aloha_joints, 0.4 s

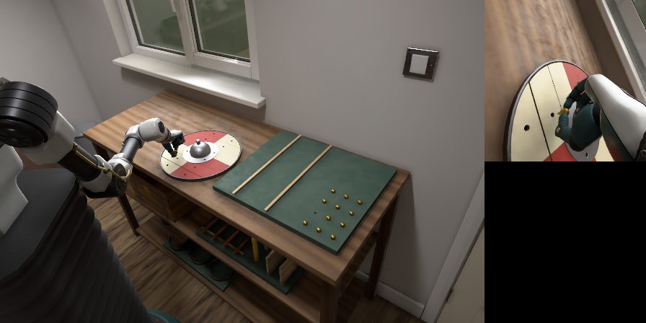R joints 23 0 65 -14 -48 2, 582 -267 39, 5 -21 -98, 100 0 5, 3, tips 18 33 106, 18 57 108, 6 45 63, -10 43 56, -22 41 51. Torso joints 460. Base. Camera -532 -626 814, 79 7 -60, 0 -99 -11
[0.393, -0.005, 1.134, -0.236, -0.834, 0.029, 0.03, 0.018, 0.033, 0.106, 0.018, 0.057, 0.108, 0.006, 0.045, 0.063, -0.010, 0.043, 0.056, -0.022, 0.041, 0.051, 0.460, 0.000, 0.000, 0.000]

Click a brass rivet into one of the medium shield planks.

[0.397, -0.014, 1.062, -0.297, -0.768, 0.063, 0.00, 0.018, 0.037, 0.104, 0.020, 0.051, 0.104, 0.006, 0.044, 0.063, -0.011, 0.042, 0.056, -0.021, 0.041, 0.052, 0.460, 0.000, 0.000, 0.000]
